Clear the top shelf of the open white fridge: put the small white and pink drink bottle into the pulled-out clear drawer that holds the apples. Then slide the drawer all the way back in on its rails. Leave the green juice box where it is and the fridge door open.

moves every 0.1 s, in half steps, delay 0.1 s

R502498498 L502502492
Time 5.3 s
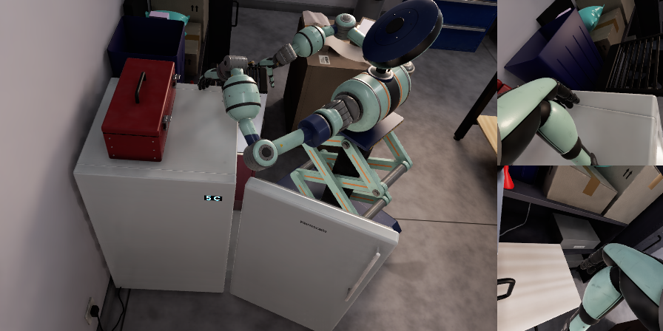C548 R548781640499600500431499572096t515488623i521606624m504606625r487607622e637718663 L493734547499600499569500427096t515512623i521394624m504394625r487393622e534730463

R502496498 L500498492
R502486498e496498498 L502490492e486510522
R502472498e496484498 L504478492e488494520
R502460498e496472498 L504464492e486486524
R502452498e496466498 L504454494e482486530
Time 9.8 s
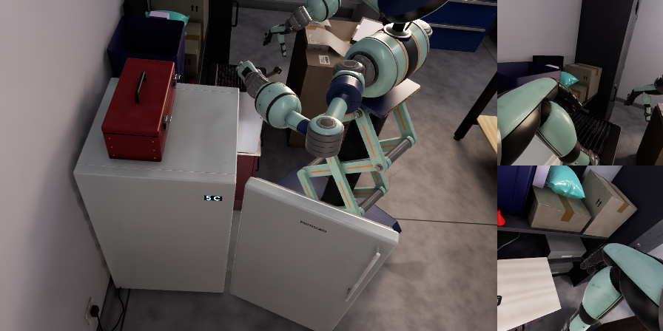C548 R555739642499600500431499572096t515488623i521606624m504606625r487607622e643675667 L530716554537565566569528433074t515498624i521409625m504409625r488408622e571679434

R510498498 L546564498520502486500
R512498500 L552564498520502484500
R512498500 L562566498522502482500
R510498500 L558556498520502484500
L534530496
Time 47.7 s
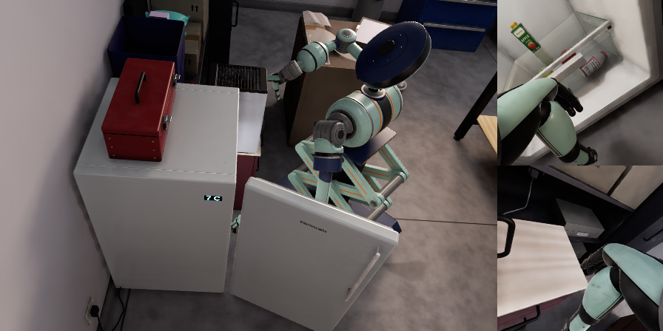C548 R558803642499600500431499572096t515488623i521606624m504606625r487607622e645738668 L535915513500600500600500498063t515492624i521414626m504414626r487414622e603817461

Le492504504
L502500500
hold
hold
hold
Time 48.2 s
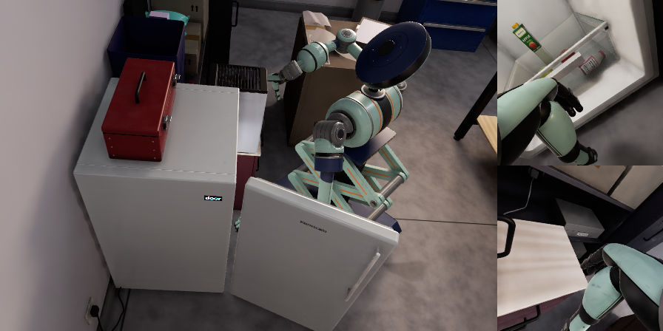C548 R558803642499600500431499572096t515488623i521606624m504606625r487607622e645739668 L538915513500600500600500498063t515492624i521414626m504414626r487414622e605817460

hold
hold
hold
hold
hold
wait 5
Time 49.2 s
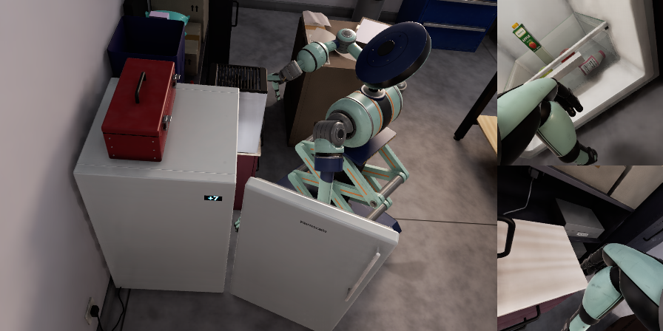C548 R558803642499600500431499572096t515488623i521606624m504606625r487607622e645739668 L538915513500600500600500498063t515492624i521414626m504414626r487414622e605817460

done
